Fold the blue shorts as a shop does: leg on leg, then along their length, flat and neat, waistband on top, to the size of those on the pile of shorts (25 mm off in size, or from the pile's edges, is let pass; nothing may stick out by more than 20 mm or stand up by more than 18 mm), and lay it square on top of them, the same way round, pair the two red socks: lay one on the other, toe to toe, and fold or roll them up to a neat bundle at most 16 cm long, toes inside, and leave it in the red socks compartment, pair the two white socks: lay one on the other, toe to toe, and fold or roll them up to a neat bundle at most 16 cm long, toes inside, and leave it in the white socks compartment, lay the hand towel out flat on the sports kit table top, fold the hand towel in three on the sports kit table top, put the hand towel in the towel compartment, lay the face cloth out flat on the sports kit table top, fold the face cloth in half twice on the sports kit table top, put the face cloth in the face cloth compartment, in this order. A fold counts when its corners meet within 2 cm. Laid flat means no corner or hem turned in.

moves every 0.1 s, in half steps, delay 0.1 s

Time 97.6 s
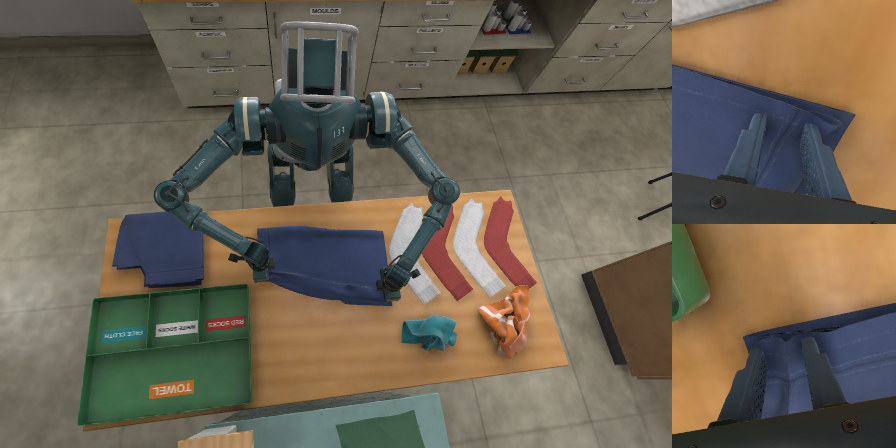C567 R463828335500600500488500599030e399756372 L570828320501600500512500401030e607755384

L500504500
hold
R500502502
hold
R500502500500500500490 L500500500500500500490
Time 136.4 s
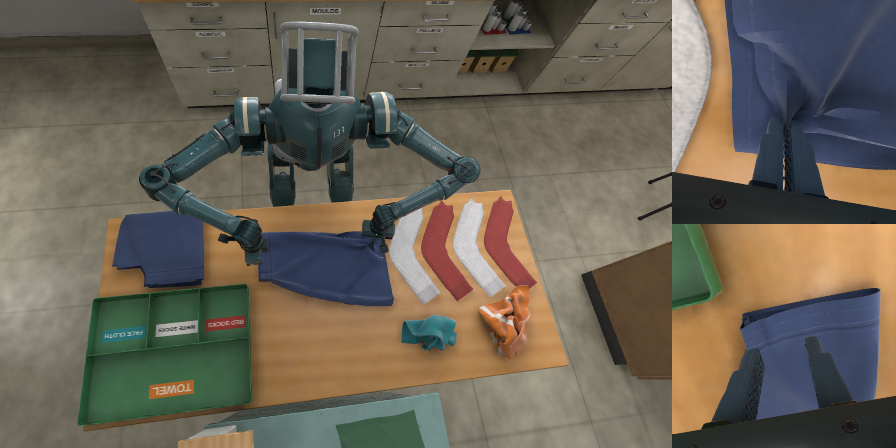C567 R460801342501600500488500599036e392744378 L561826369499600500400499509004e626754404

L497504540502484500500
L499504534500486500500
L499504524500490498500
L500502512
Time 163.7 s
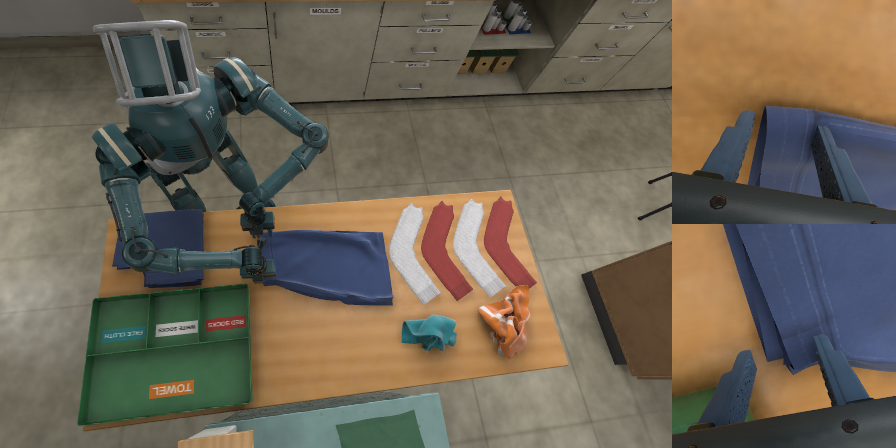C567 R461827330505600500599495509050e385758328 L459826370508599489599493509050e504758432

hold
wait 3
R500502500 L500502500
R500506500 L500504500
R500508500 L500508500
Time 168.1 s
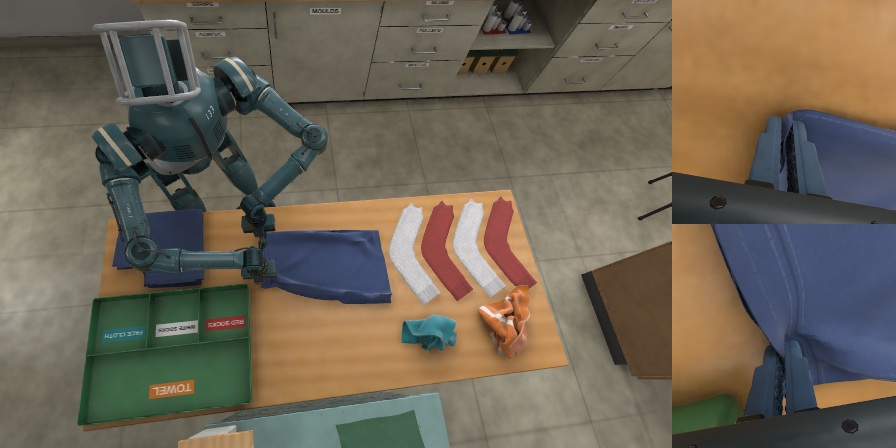C567 R462829330506600500599494508005e386759328 L460829369509599489599492509007e503759431

R496472499 L500472502
R496458499 L500458502
R498454502 L500452502
R500456502 L500454500
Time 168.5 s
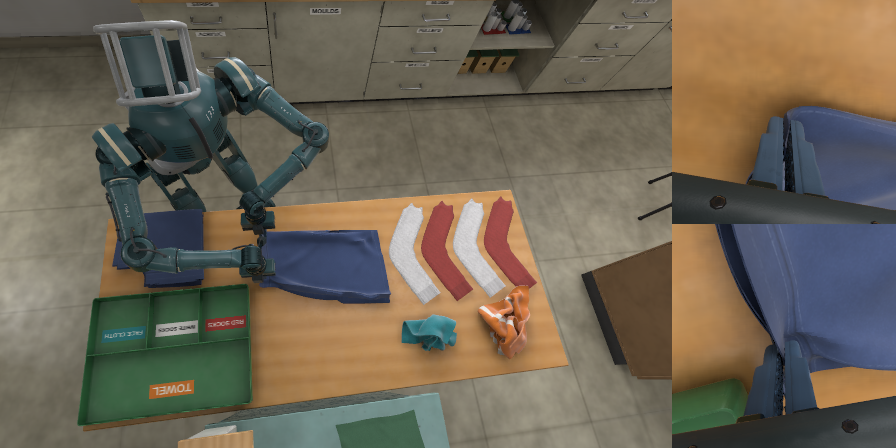C567 R461823330505600500600495508004e385757328 L460822370508599489599493509005e504756432

R502468502 L498464500
R500476502 L498474500
R500488502 L498488500
hold
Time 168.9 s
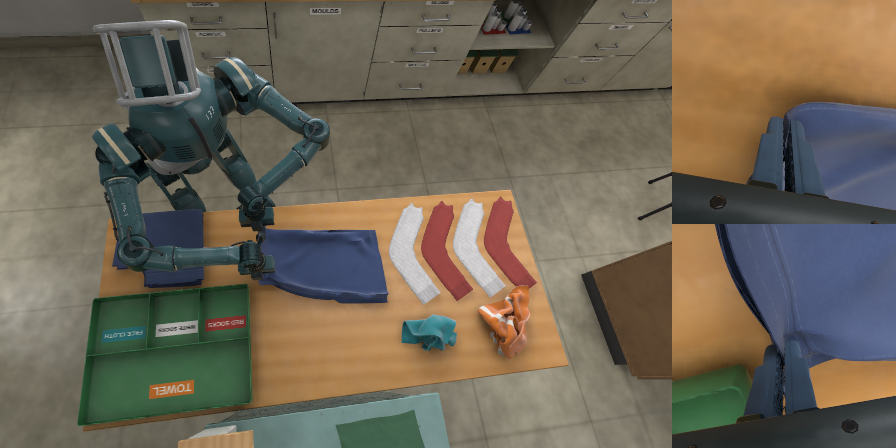C567 R462817331505600500600495508004e384753327 L460815370508599489599493509005e505752432

hold
R500500500
hold
R500498500 L500498500
R500484498500500498500 L500484500500500498500
R502466498501500496500 L500464500
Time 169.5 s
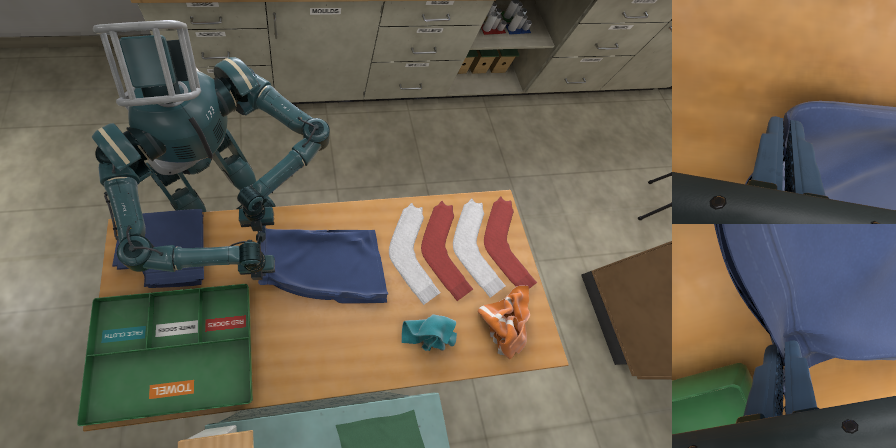C567 R462816331505600500600495508004e384753327 L460815370508599489599493509005e505752432

R504448499501500496500 L500448500501500496500
R504440499501500496500 L502440502501500496500
R504434501501500496500 L504436503501500496500
R504430503499500494500 L506436501501500496500
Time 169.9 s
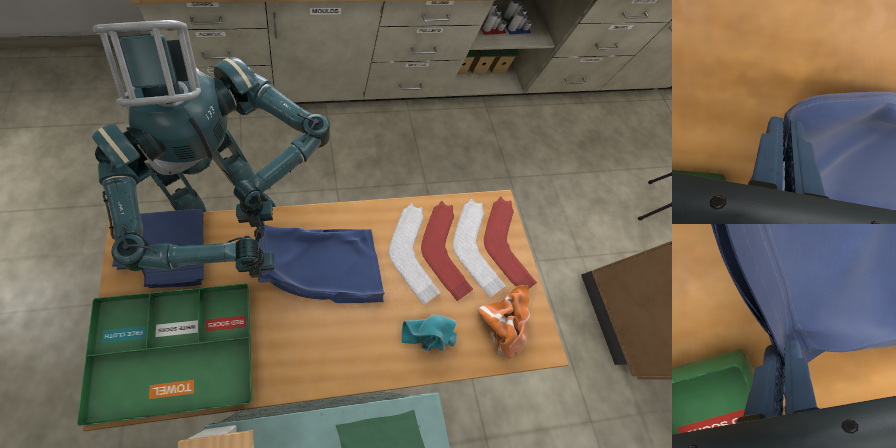C567 R462805330508600501599492508004e383749327 L460803370511599489599490509005e504747431

R505430503499500494500 L506436501501502494500
R508430502501500494500 L507436504
R508430500501500494500 L507436504499500494500
R508432500501500494500 L510436502499500494500
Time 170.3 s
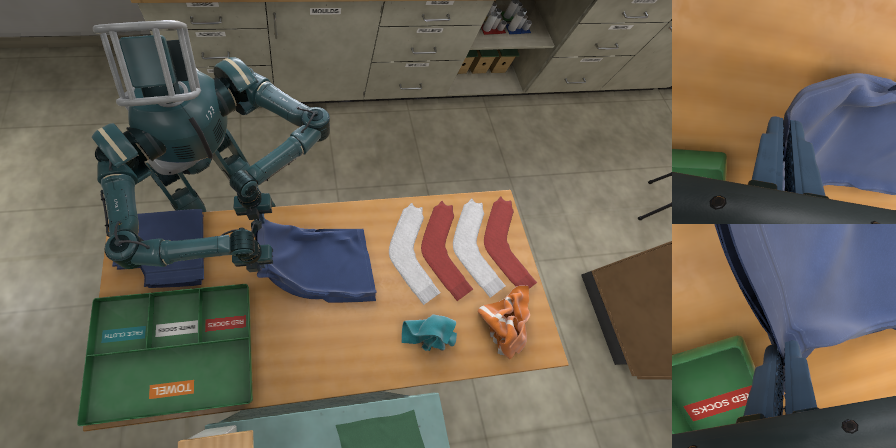C567 R463792331512599501599488508004e382743327 L461791370514599490599487508005e504739432

R508434500501500494500 L510436500501502494500
R511434498500500492500 L512438500502502492500
R513436498500502492500 L514436501502500490500
R513438496500502490500 L514434501500500490500e489454506
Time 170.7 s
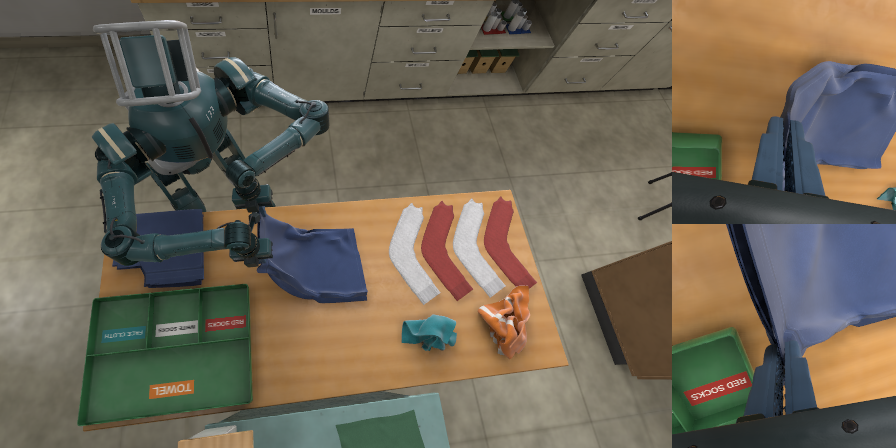C567 R466776331518598501598482508004e382737327 L464776370519598490598481507005e503731433

R513440498502502490500 L515436499500502492500e485440511
R513440498502502492500 L515438497502502492500e483440513
R515438499500502492500 L516436499502502490500e482446511
R517436497500502490500 L516436501502502490500e480444516
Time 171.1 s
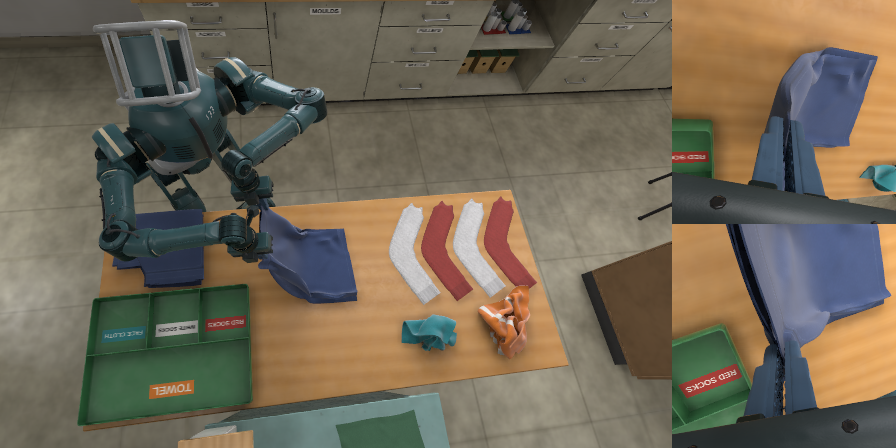C567 R468763330524597501597476506004e383732329 L467763370525596490597475506005e500720434

R516440499500502492500 L516438501500502492500e480448516
R514450501499502494500 L514448501499502494500e481456515
R512460500499500494500 L512460500501500494500e483460515
R506468501501500494500 L510468500501500496500e486470509
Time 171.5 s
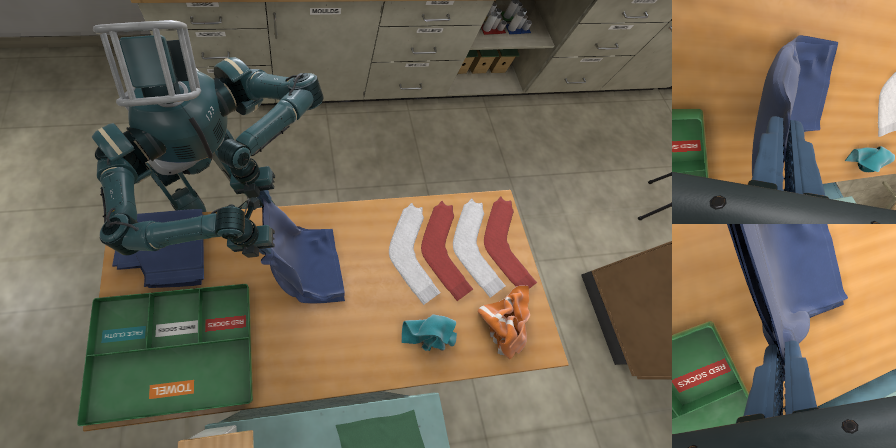C567 R472751330529596501596471505004e386727331 L470750370530595490595470505004e496710437

R502482500 L504482499
R502494500 L502494500500500498500
hold
hold
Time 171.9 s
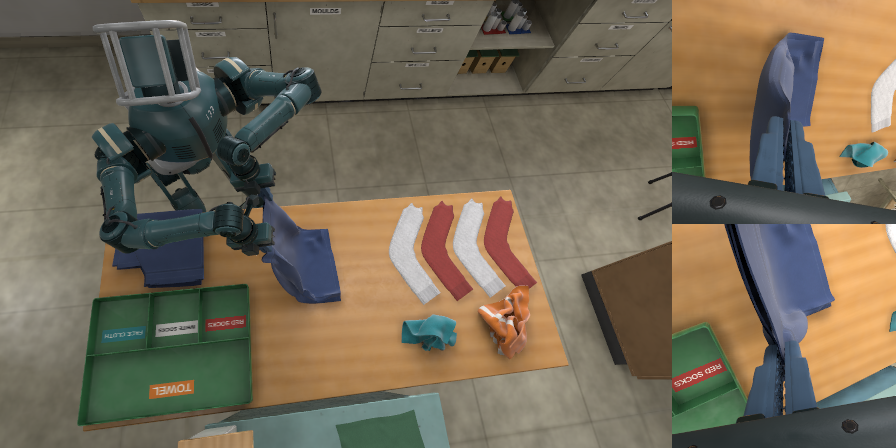C567 R472748330531595502595469505004e386725332 L471747370532594490595468504004e494706439

hold
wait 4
R502482500498504498500 L504484499498504498500
R504464501499508496500 L511468498499506496500
R504448503499510494500 L517452497499508494500e485470515
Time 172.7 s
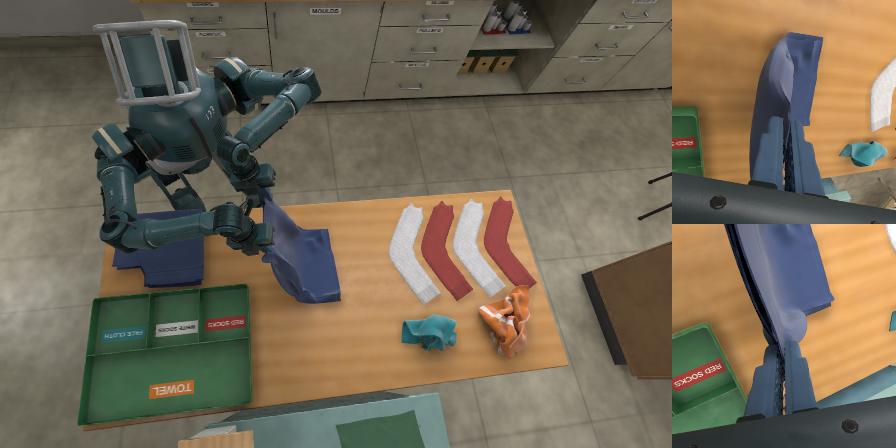C567 R473747330531595501595469504004e387724332 L472746370533594489595468503004e494706439

R504440501500512492500 L522444494499512494500e480464518
R502440498500512492500 L522440494500514492500e482470517
R502444498500512492500 L521444498500512492500e487480514
R502448500500512492500 L518446500500512492500e485476515
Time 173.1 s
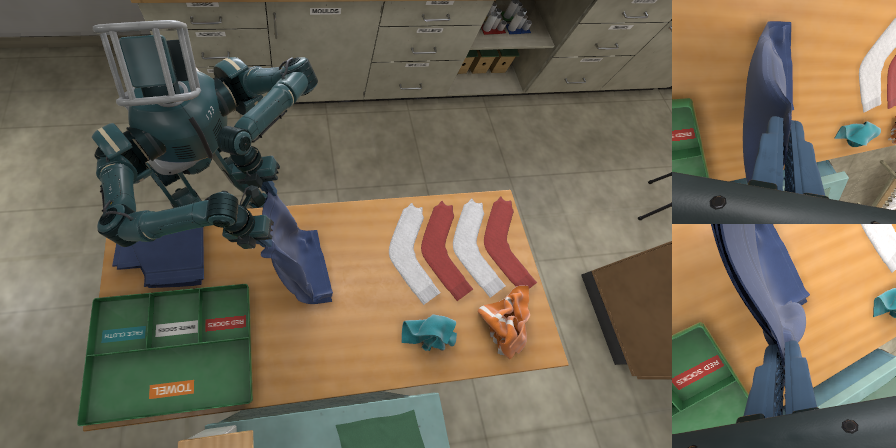C567 R473736330536593498593464497004e387719335 L476735369536592486593463496004e491700442

R502448500498512491500 L517446497498512491500e480470518
R500452502498512491500 L515450497498512491500e481474513
R500454502500514492500 L515452497500512492500
R500458500500514492500 L517458497500512492500
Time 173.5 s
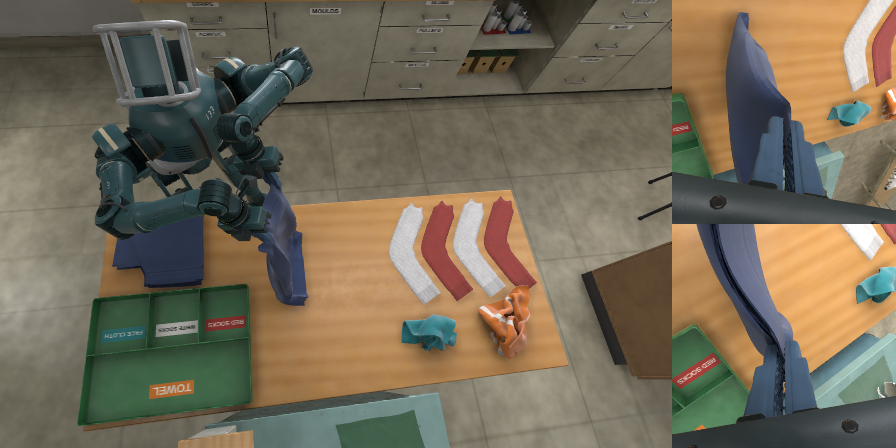C567 R474725330541591494590459489004e387714337 L479724368540590482590458488004e487694445

R498462500500512492500 L516464499500512492500
R498464502500512492500 L516464499497512493500
R498468502499514494500 L515466497497514493500
R498470502499514494500 L515470497499514496500
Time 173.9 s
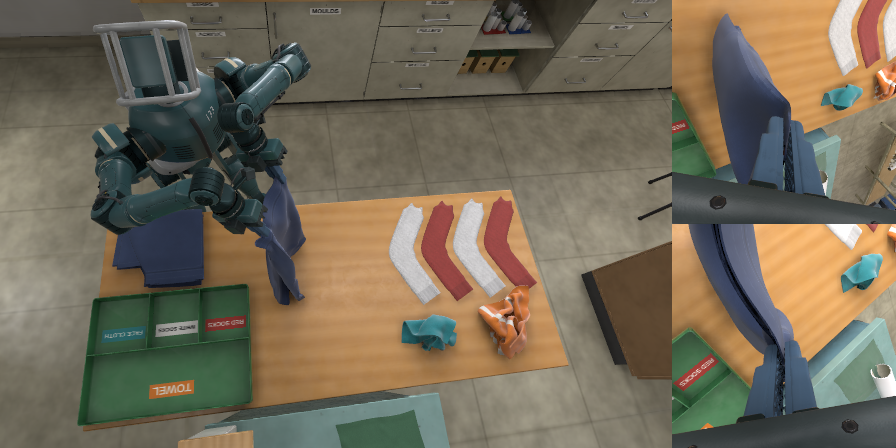C567 R473717330545589489587454481004e387710339 L483716368543588478586453481004e486693446

R498472502499514496500 L515474497499514496500
R496472501499514496500 L515474497499514496500
R497474504499514496500 L515476497499514496500
R495476503499514496500 L513478496499514496500
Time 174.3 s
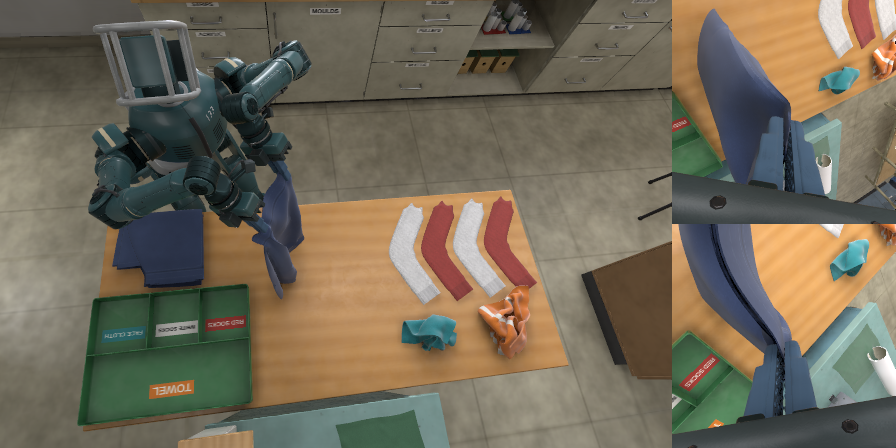C567 R473711331546587484583451472004e386707342 L486710367543586473582450472004e486692448

R495478503499514496500 L511480496497514495500
R495480503499516496500 L511482494497514495500
R498484502496516497500 L513484495499514496500
R498486502498514498500 L513488495498514498500
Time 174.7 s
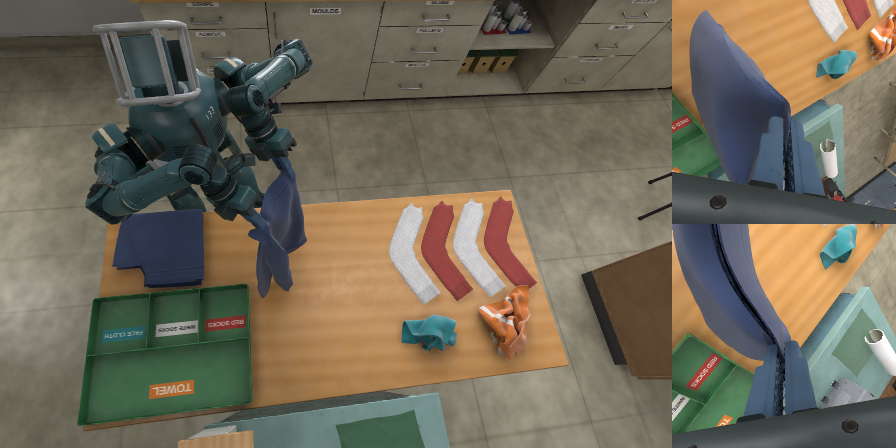C567 R472706332547586478578448464004e386704343 L488706366542584467577447465004e487692449

R496488501498514498500 L513490495498514498500
R495490503498514498500 L511492496498514498500
R495492505498514498500 L511494496500516498500
R493492505500516498500 L513494496500516500500
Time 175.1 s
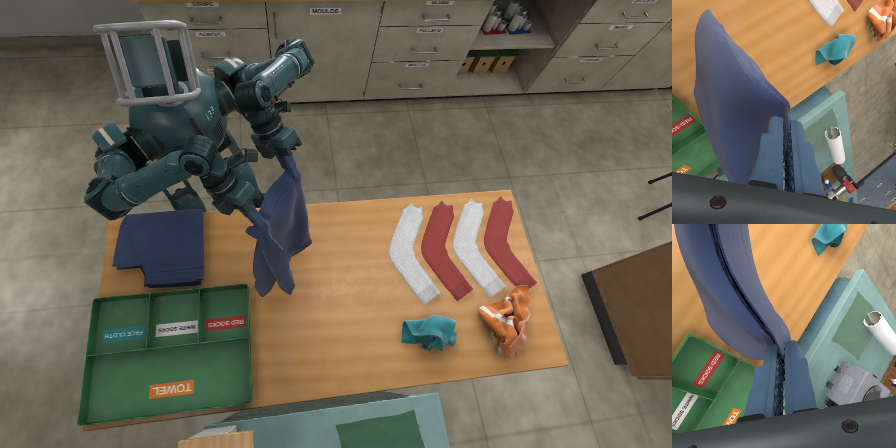C567 R471704332545585472573447457004e386702345 L491703365540583462572446457004e488693450

R493494503500516498500 L513496495500514500500
R495494505500516500500 L512496492498514500500
R497496505500514500500 L512496492498514500500
R497496505500512500500 L511496494498514500500
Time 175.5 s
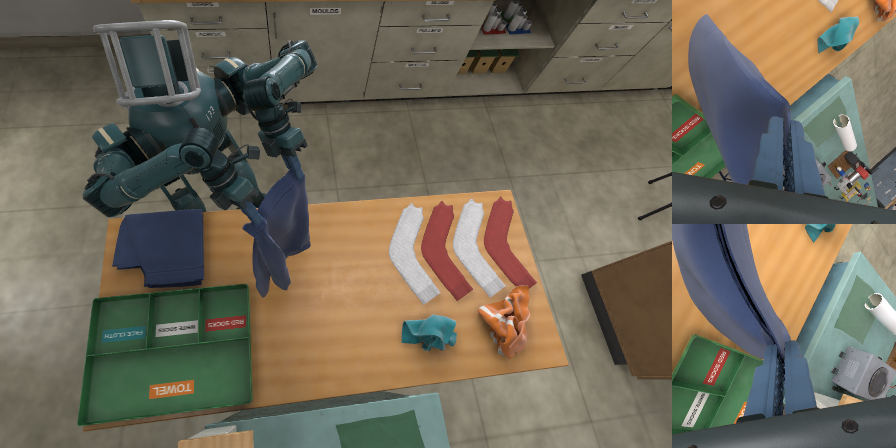C567 R470703333543584467567446449004e386700346 L494702364536583458567445450004e491694451

R497496505498512498500 L509496494500512498500
R497498505498510498500 L507496495500510498500
R497500504500508500500 L503498496500506500500
hold
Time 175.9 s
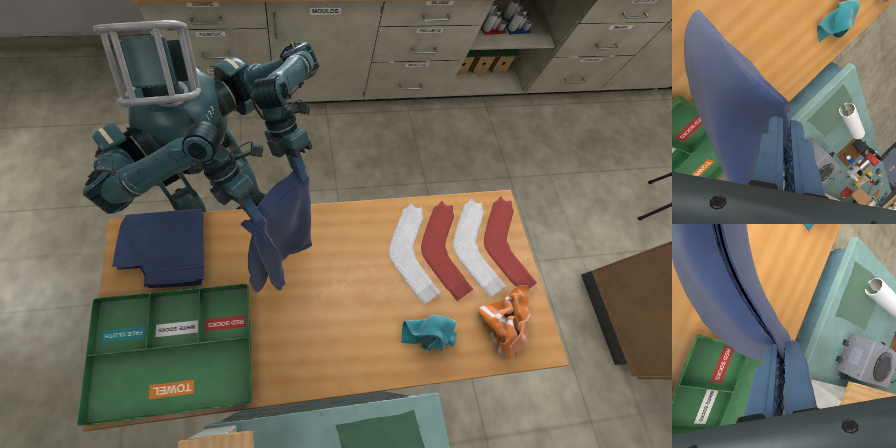C567 R469702334540584463562445444004e386699348 L496702362533583455562445444004e492696451

L500500500500502500500
hold
hold
hold
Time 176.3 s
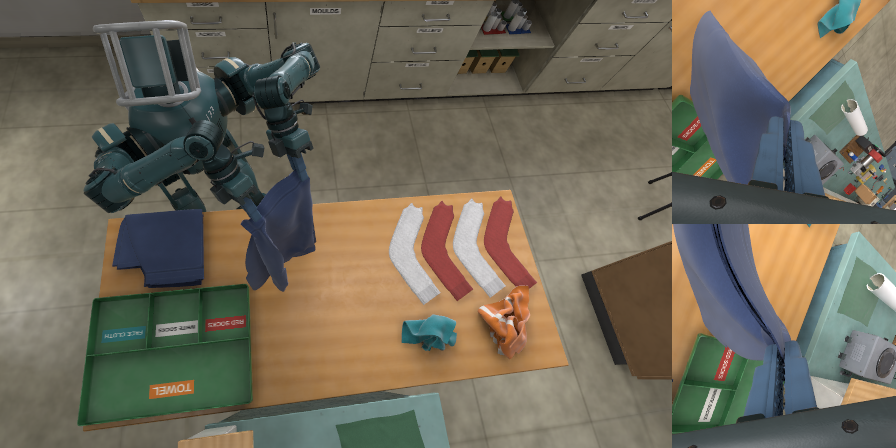C567 R469702334539584463561446443004e387699348 L496702362532583454561445443004e492696451

hold
hold
hold
hold
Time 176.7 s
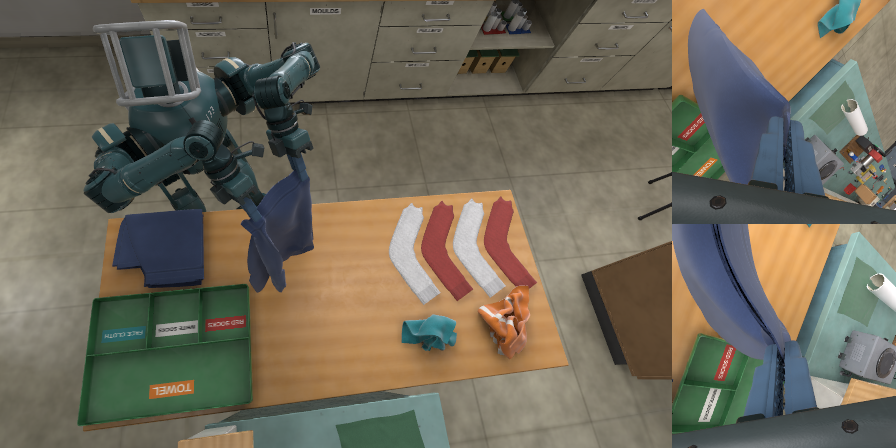C567 R469702334539584463562446443004e387699348 L496702362532583454561445443004e492696451

hold
hold
hold
hold
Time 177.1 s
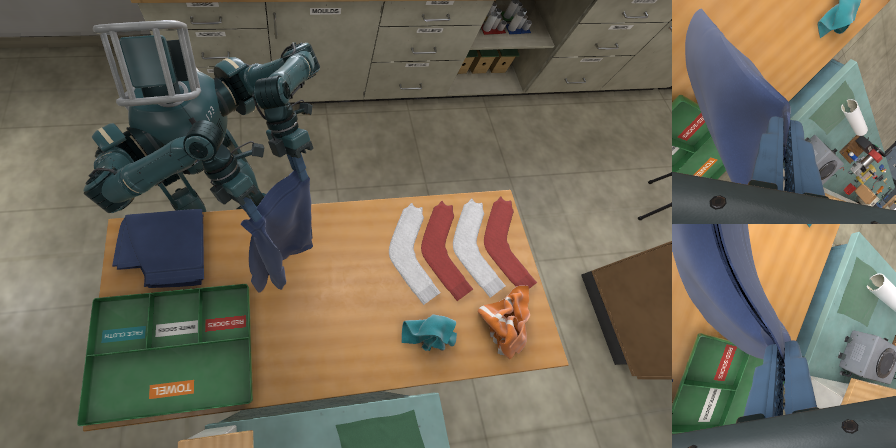C567 R469703334539584463562446443004e387699348 L496702362532583454561445443004e492696451

hold
hold
hold
hold
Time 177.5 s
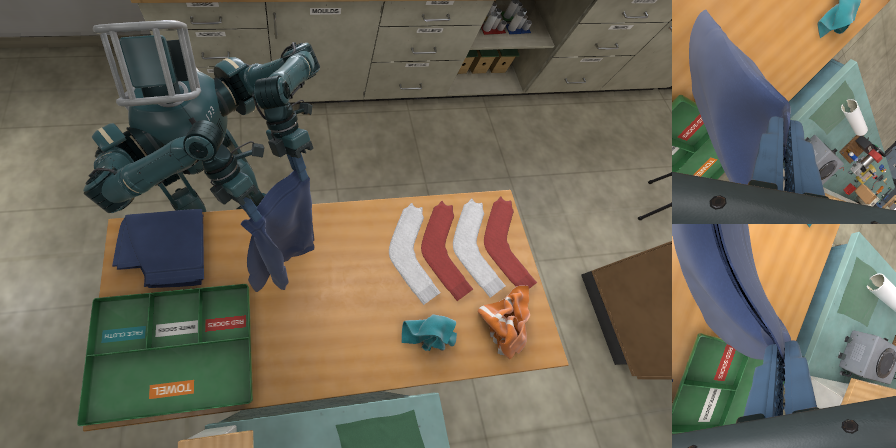C567 R469703334539584463562446443004e387699348 L496702362532583454561445443004e492696451

B500500499
B499499493
B498499482
B496499469
B495498457
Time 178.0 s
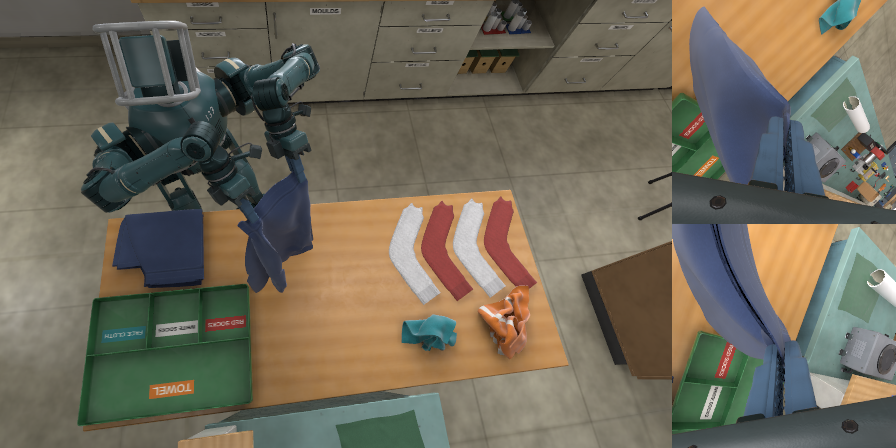C567 R466703333538584462560446441004e384699348 L494702360530583453560445442004e492696448

B493497446
B492497438
B491497431
B491497426
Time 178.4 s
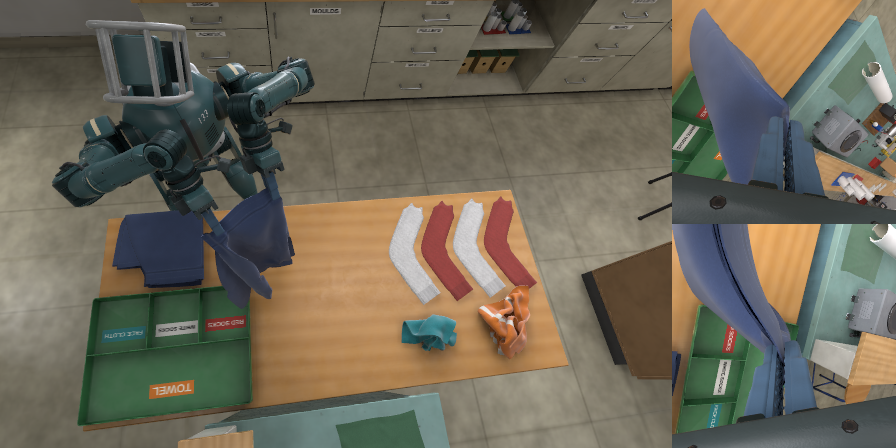C567 R445703324532584456551446433004e366699352 L477702347523583449550445433004e488696435

B490497422
B490497421
B491497423
B491497426
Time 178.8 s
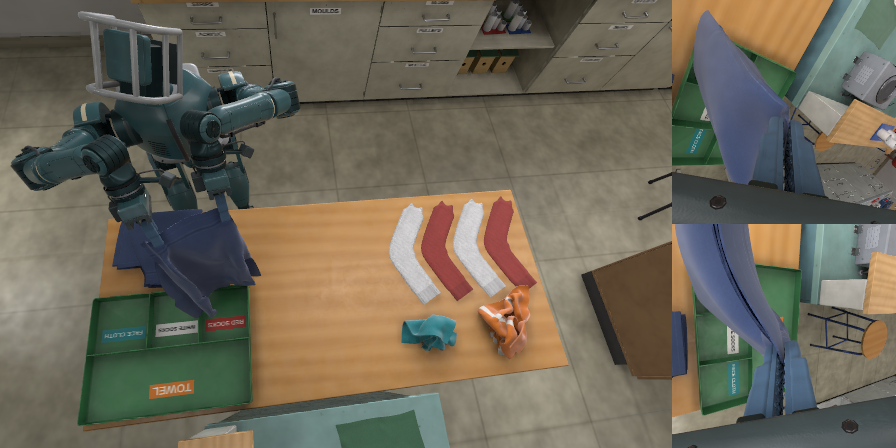C567 R412703317522584450534446423004e342699362 L448702332511583445534445424004e479696415

B492497432
B492497439
B494498448
B495499459
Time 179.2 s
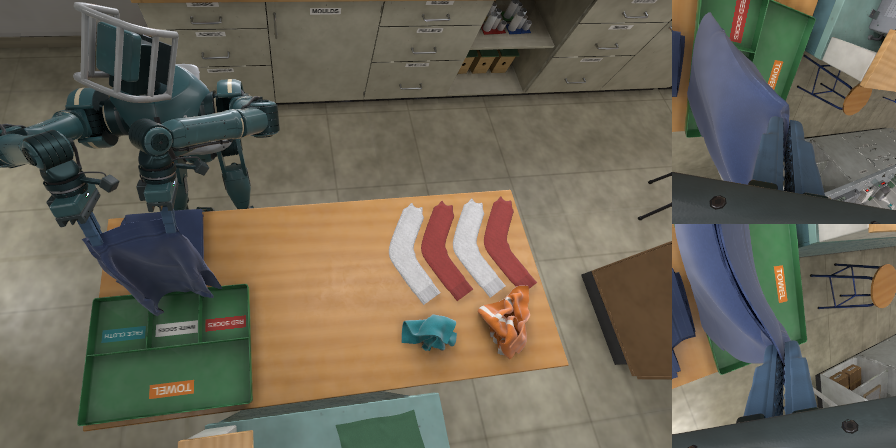C567 R382702318511584447518446418004e322699376 L420702325500583444518445418004e467696400

B496499471
B498499482
hold
hold
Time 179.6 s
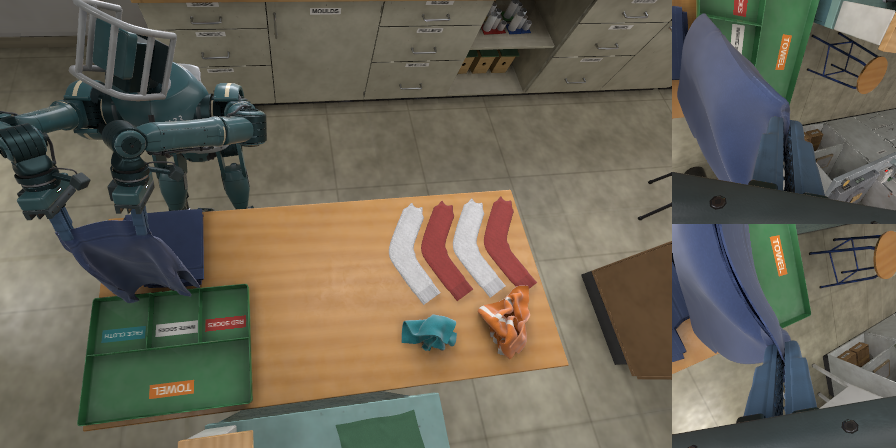C567 R368702320506584446510446417004e314699384 L407702324495583444510445417004e461696394

hold
hold
hold
hold
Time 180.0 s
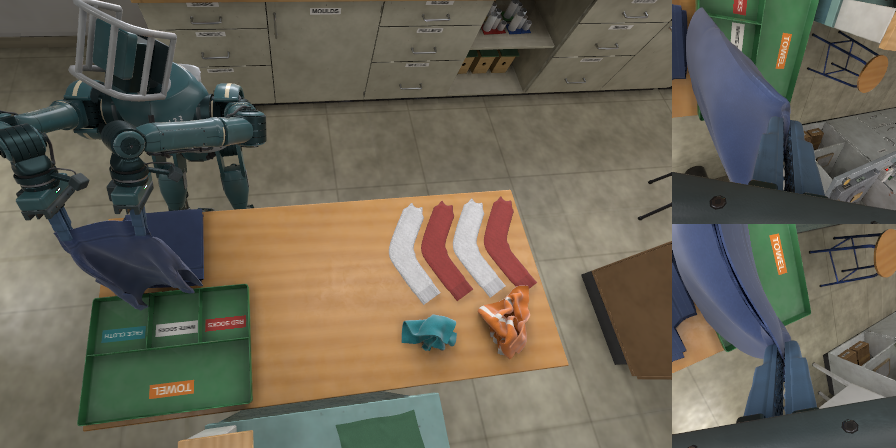C567 R368702320506584446510446417004e314699383 L407702324494583444510445417004e461696394

hold
hold
hold
hold
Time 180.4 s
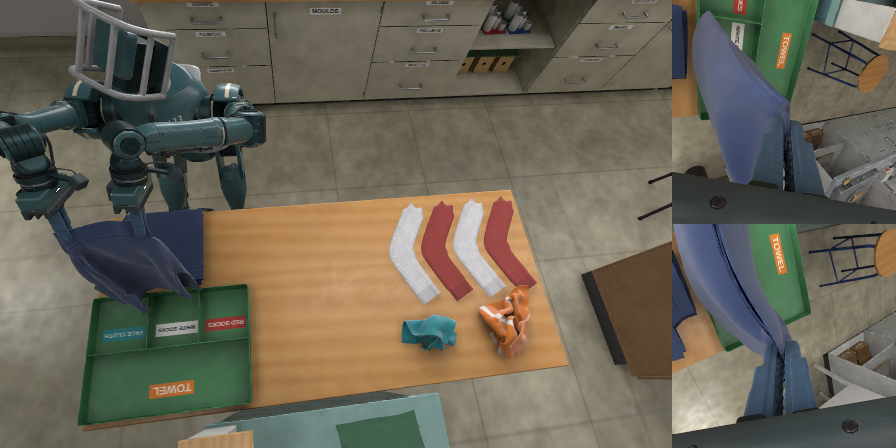C567 R368702320506584446510446417004e314699384 L407702324494583444510445417004e461696394

E510498
E535491
E567483
E592476
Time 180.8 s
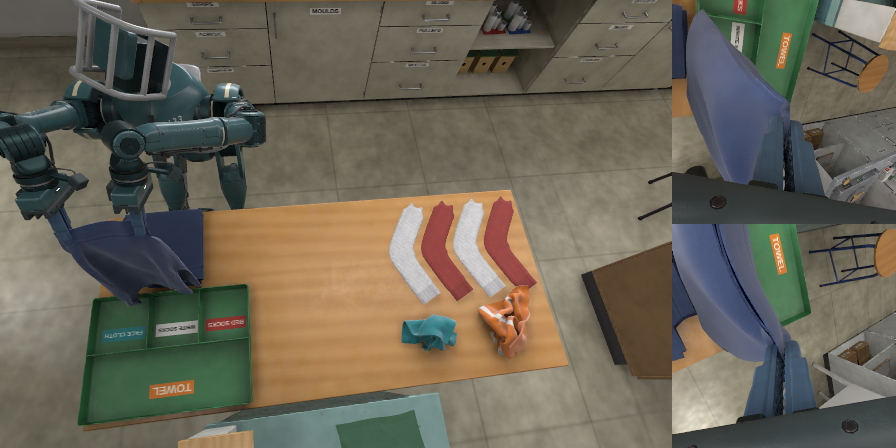C567 R368703320506584446510446417004e314699384 L407702324494583444510445417004e461696394

E597475
E580480
hold
hold
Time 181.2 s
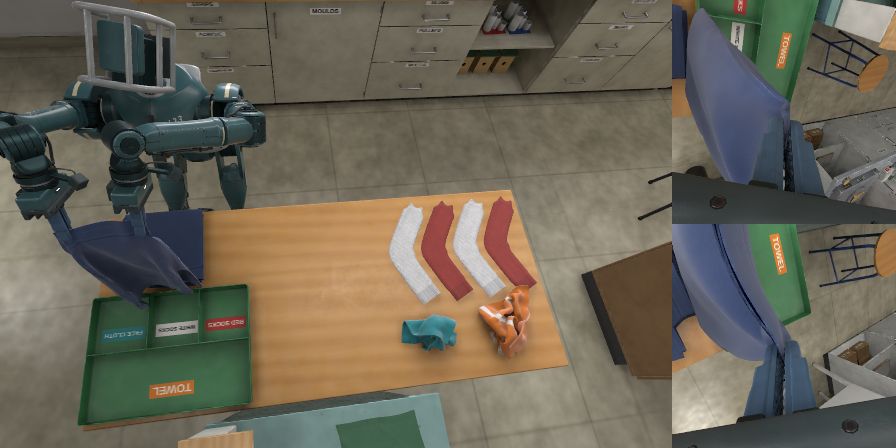C567 R368702320506584446510446417004e314699384 L407702324494583444510445417004e461696394

hold
hold
hold
hold
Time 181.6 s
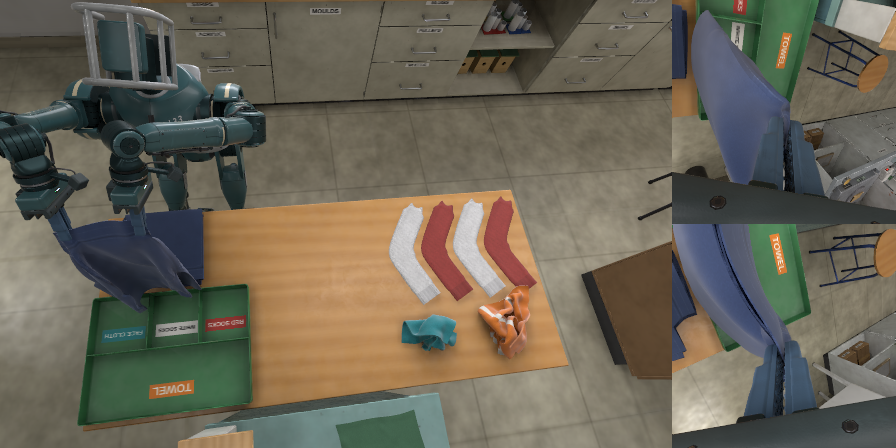C567 R368702320506584446510446417004e314699384 L407702324494583444510445417004e461696394

hold
hold
hold
hold
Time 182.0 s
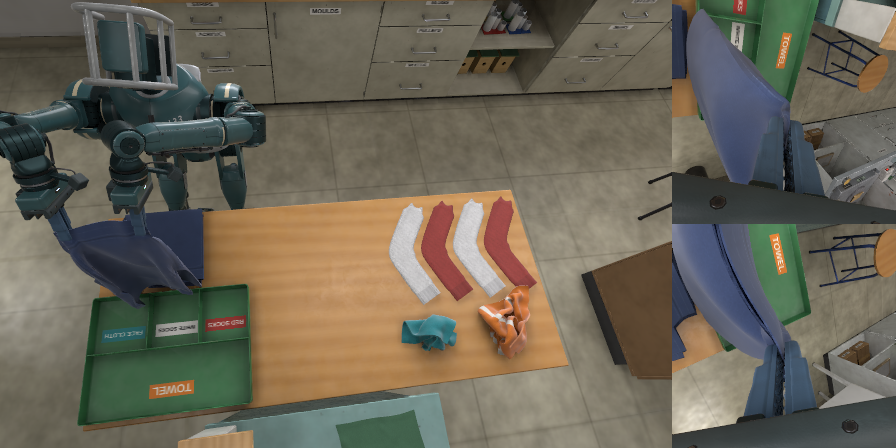C567 R368703320506584446510446417004e314699384 L407702324494583444510445417004e461696394

hold
hold
hold
hold
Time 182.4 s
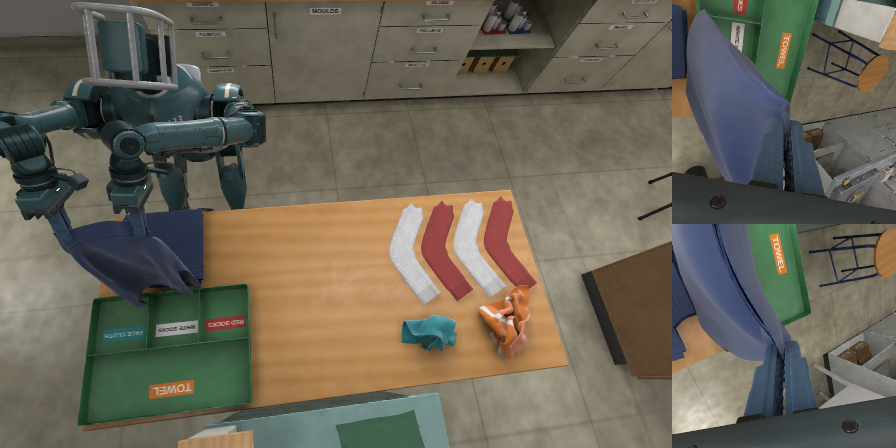C567 R368702320506584446510446417004e314699384 L407702324494583444510445417004e461696394

hold
hold
hold
hold
